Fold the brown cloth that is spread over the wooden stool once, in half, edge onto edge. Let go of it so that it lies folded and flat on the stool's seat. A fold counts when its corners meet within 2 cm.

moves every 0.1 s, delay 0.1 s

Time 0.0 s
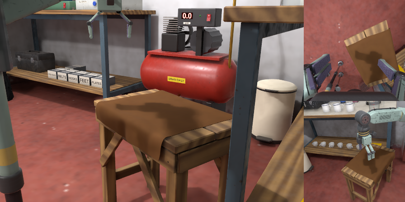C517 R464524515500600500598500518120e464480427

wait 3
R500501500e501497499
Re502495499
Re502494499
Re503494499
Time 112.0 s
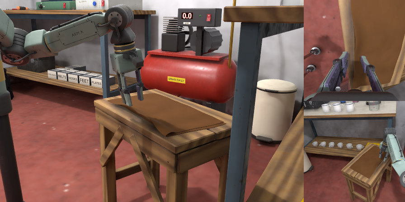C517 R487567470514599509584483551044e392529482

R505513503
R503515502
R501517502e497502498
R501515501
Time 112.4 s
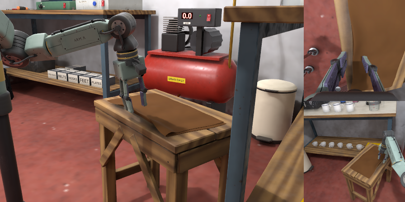C517 R488573470515599509584483551044e392530481

R500512500
R500508499500500499489
hold
R500501500500500500500
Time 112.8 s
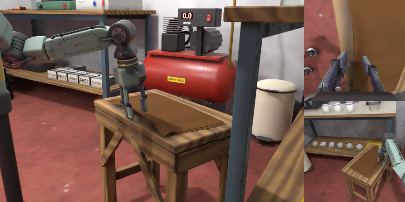C517 R488577471515598509584482552038e391531480

hold
R500500500500500500489
hold
R500499500
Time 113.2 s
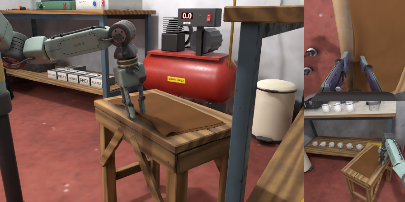C517 R488577471515598509584482552023e391531480

hold
R500500500500500500489
hold
hold
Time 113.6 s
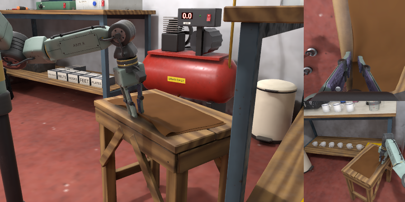C517 R488576471515598509584482552012e391531480

hold
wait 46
R500500500500500500495
R500500500500500500495
R500500500500500500495
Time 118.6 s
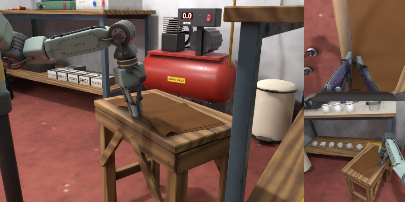C517 R488576471515598509584482552006e391531480

hold
hold
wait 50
R499499499502500498500
R497499498504500495500
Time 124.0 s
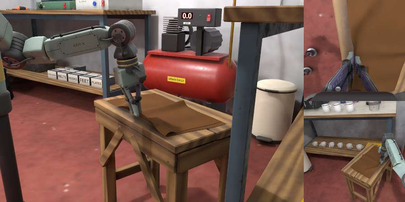C517 R488576470516598510584481551002e391531479

R495499498506500490500
R494499497509500486500e468510492
R494498496510500483500e463510490
R494499496511500483500e462508489
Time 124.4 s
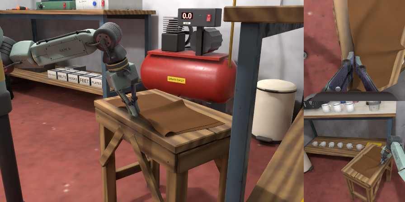C517 R486576469534592521578460548002e379535476

R494500497511500482500e461506488
R495502496511500482500e462504488
R495503497511500482500e465503488
R495503497511500483500e468501488
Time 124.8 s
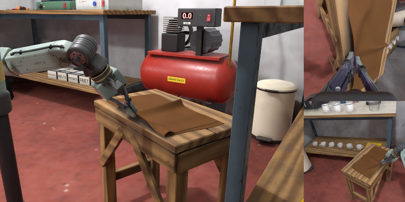C517 R484576468556576535564435540002e363537471

R495503497511500483500e470501486
R495503497510500484500e474501486
R496503498507500488500
R498501498505500492500
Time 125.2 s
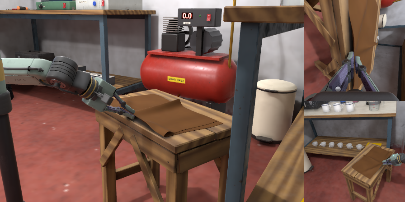C517 R482577467570556544548417530002e352538466

R499501499
hold
hold
hold
R501500501
